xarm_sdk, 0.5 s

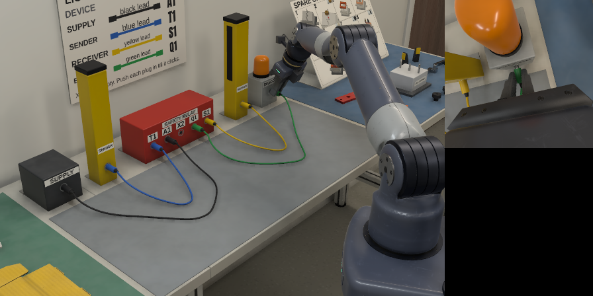R 450 -643 853, 39 -21 -89, -48 -88 0, 14. Base. Camera 147 1142 1660, 23 -84 -49, -97 -25 -1
arm.set_servo_cartesian([450.2, -642.7, 853.4, -179.8, -26.5, -28.6])
arm.set_gripper_position(106)
base.move(0.0, 0.0, 0.0)

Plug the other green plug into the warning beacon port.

arm.set_servo_cartesian([458.4, -648.9, 854.8, -180.1, -26.8, -28.6])
arm.set_gripper_position(0)
base.move(0.1, -0.1, 0.0)
